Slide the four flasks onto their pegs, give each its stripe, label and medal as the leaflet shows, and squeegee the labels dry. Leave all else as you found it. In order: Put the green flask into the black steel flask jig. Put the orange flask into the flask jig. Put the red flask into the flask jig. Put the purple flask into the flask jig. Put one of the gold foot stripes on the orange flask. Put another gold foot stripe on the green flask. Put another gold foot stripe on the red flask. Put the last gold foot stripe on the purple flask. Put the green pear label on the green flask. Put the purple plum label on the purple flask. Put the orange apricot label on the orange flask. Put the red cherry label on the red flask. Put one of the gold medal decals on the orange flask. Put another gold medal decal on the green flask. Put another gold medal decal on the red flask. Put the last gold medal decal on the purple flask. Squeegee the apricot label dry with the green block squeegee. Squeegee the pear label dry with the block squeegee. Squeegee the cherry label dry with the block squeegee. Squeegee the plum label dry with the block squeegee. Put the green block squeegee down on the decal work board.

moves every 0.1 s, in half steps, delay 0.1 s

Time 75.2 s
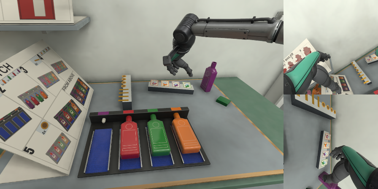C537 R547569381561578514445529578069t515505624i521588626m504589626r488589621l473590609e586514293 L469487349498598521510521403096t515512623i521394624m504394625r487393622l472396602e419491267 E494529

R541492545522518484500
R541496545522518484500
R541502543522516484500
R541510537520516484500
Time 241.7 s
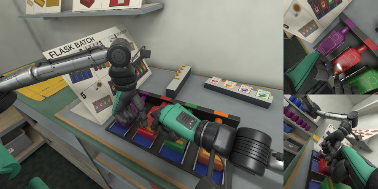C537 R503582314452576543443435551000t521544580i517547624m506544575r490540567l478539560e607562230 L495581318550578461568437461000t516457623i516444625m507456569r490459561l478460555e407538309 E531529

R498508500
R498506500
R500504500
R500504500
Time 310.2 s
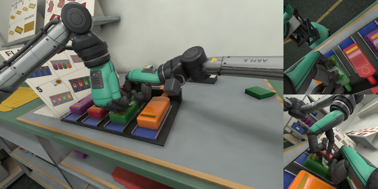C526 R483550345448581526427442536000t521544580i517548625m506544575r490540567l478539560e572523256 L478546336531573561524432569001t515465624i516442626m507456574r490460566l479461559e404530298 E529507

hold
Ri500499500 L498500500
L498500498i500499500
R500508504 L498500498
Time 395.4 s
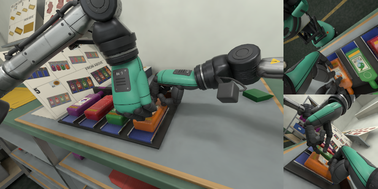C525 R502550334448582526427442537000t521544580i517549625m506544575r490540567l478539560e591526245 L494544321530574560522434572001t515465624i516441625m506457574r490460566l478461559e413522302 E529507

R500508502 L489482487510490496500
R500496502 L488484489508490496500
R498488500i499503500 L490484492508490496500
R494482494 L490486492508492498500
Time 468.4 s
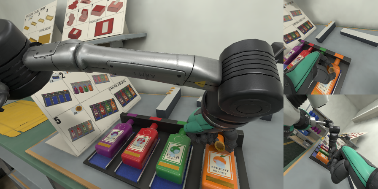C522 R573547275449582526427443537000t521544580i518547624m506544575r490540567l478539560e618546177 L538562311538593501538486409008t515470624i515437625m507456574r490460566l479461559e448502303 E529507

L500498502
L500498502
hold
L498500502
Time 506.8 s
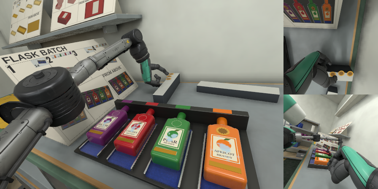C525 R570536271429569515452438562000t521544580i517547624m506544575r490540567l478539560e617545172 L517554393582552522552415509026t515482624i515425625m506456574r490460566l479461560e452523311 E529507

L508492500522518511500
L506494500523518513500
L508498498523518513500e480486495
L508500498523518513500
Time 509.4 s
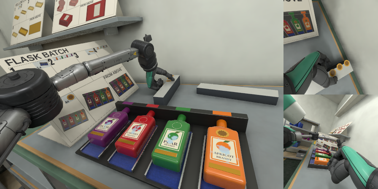C524 R571538272429569515452438562000t521544580i517547624m506544575r490540567l478539560e617545172 L521558394577561521562439450028t516484624i515424625m506456574r490460566l479461560e441522311 E529507

L496500502t499497500
L496500502t499496500
L496500502
L496500502t499495500
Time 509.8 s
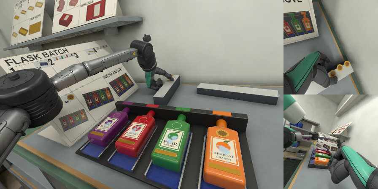C524 R571538272429569515452438562000t521544580i517547624m506544575r490540567l478539560e617545172 L520558395577561521562439450028t515484624i515424625m506456574r490460566l479461560e440522311 E529507

L496500502
hold
Lt499495500
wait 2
L498500502t499494499
hold
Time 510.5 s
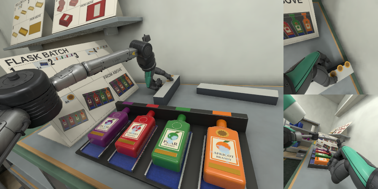C524 R571538272429569515452438562000t521544580i517547624m506544575r490540567l478539560e617545172 L520557395577561521562439450028t515483625i515424625m506456574r490460566l479461560e440522311 E529507

L498502502
L496502502
hold
L496502502
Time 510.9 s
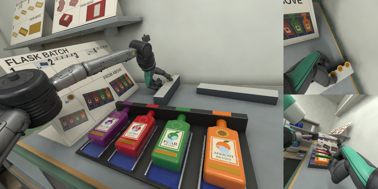C524 R571538272429569515452438562000t521544580i517547624m506544575r490540567l478539560e617545172 L519557395577561521562439450027t515482625i515424625m506456574r490460566l479461560e440522311 E529507

Lt499494499
L498502500500500502500
hold
hold
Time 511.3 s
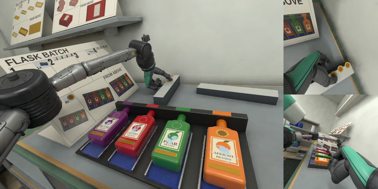C524 R571538272429569515452438562000t521544580i517547624m506544575r490540567l478539560e617545172 L519557395576561521562439450027t516482625i515424625m506456574r490460566l479461560e440522311 E529507

L498498502t498494499
L500494500
L504490496
L508488492
L511486486t499499499
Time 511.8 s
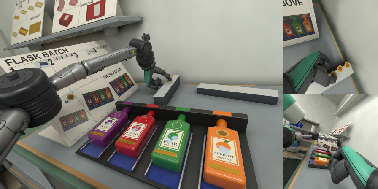C525 R571538272429569515452438562000t521544580i517547624m506544575r490540567l478539560e617545172 L519556395576561521562439451023t515478624i515424625m506456574r490460566l479461560e440521310 E529507

L511488484t500503500
L509490486t501505501
L508492490
L506492492
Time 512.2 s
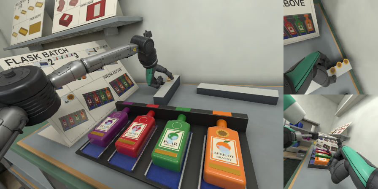C525 R571538272429569515452438562000t521544580i517547624m506544575r490540567l478539560e617545172 L521554392576562521562440450024t514479624i515424625m506456574r490460566l479461560e440520310 E529507

L504492494
L500492498
L500494500
L500494500
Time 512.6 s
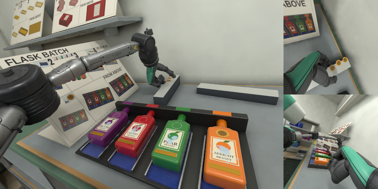C525 R571538272429569515452438562000t521544580i517547624m506544575r490540567l478539560e617545172 L522553391576561521562440450026t515481625i515424625m506456574r490460566l479461560e440519310 E529507

hold
L500496500
L500496500
hold
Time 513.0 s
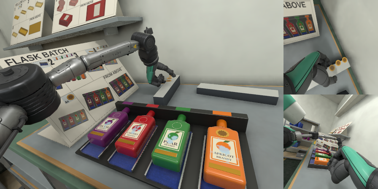C525 R571538272429569515452438562000t521544580i517547624m506544575r490540567l478539560e617545172 L522552391576561521562440450026t515481625i515424625m506456574r490460566l479461560e441519310 E529507

L498498500
hold
hold
hold
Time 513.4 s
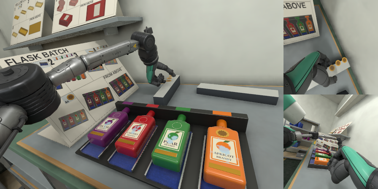C525 R571538272429569515452438562000t521544580i517547624m506544575r490540567l478539560e617545172 L522552391576561521562440450026t515481625i515424625m506456574r490460566l479461560e441519310 E529507

L502498498
hold
hold
L500496500
hold
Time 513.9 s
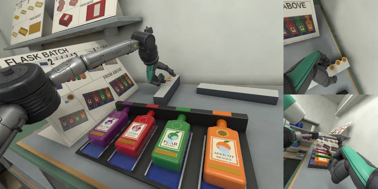C525 R571538272429569515452438562000t521544580i517547624m506544575r490540567l478539560e617545172 L522551391576562521562440450026t515481625i515424625m506456574r490460566l479461560e441519310 E529507

L500496498
hold
hold
hold
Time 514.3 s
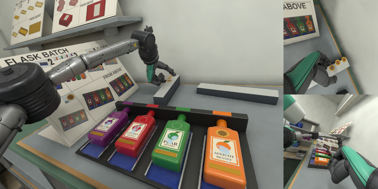C525 R571538272429569515452438562000t521544580i517547624m506544575r490540567l478539560e617545172 L522551391576561521562440450026t515481625i515424625m506456574r490460566l479461560e441519310 E529507

L496500502
L494504504
L496510506
L498516508
L500518508
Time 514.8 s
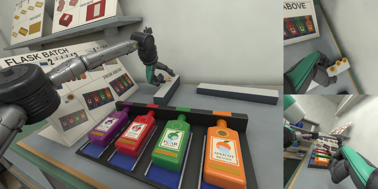C525 R571538272429569515452438562000t521544580i517547624m506544575r490540567l478539560e617545172 L522552392576561521562439450026t515481625i515424625m506456574r490460566l479461560e441519310 E529507

L500518508
L500514506
L500510502
L498506500
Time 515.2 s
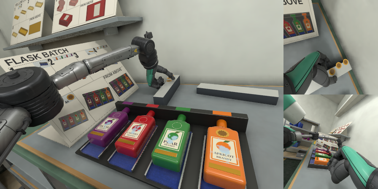C525 R571538272429569515452438562000t521544580i517547624m506544575r490540567l478539560e617545172 L522556393576562520562439450026t515481625i515424625m506456574r490460566l479461560e441521310 E529507

hold
L498502500
hold
L498500500
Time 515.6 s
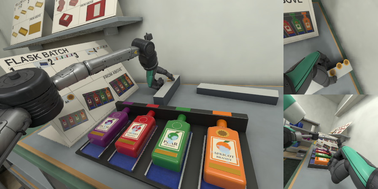C525 R571538272429569515452438562000t521544580i517547624m506544575r490540567l478539560e617545172 L521557394576561521562440450026t515481625i515424625m506456574r490460566l479461560e441522310 E529507

L496500500
L496500502
hold
L498500500
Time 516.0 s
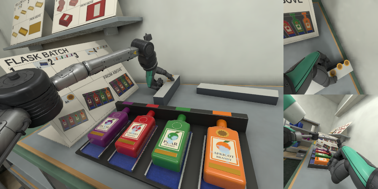C525 R571538272429569515452438562000t521544580i517547624m506544575r490540567l478539560e617545172 L521557394576561521562440450027t515482625i515424625m506456574r490460566l479461560e441522311 E529507

hold
L496498500
L496500502
Lt500500499
hold
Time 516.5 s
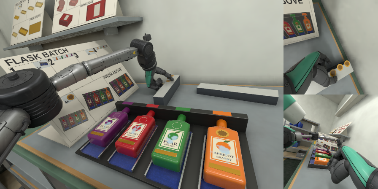C525 R571538272429569515452438562000t521544580i517547624m506544575r490540567l478539560e617545172 L520557394576561521562440450027t515482625i515424625m506456574r490460566l479461560e440522310 E529507

hold
Lt500499500
hold
L498498500
hold
L496500500
L496500502
L496500502t500499501
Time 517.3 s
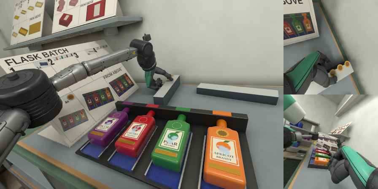C525 R571538272429569515452438562000t521544580i517547624m506544575r490540567l478539560e617545172 L520557394576561521562439450027t515482624i515424625m506456574r490460566l479461560e440522310 E529507

L496500500
L496500500
L498500502
L498500502
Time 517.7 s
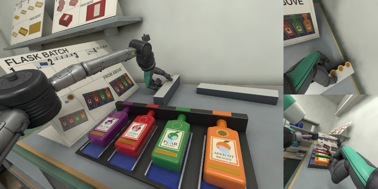C525 R571538272429569515452438562000t521544580i517547624m506544575r490540567l478539560e617545172 L519557395576561521562439450027t515482625i515424625m506456574r490460566l479461560e440522311 E529507

hold
Lt500498499
hold
Lt499497499
hold
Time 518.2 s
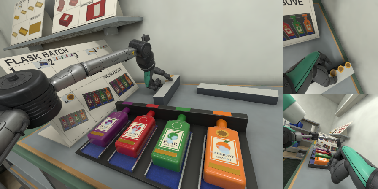C525 R571538272429569515452438562000t521544580i517547624m506544575r490540567l478539560e617545172 L519557395576561521562439450027t515482625i515424625m506456574r490460566l479461560e440522311 E529507

L500498500
L500494500
L500492500
L500490500498498498500t500499500
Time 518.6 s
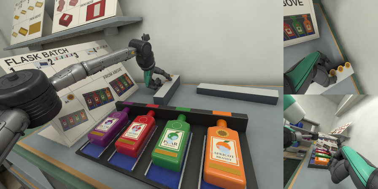C525 R571538272429569515452438562000t521544580i517547624m506544575r490540567l478539560e617545172 L519557395576562521562439450025t515480624i515424625m506456574r490460566l479461560e440522310 E529507

L500490500494496496500t500501500
L500492500486492493500
L500496498480486489500
L500498498479482487500
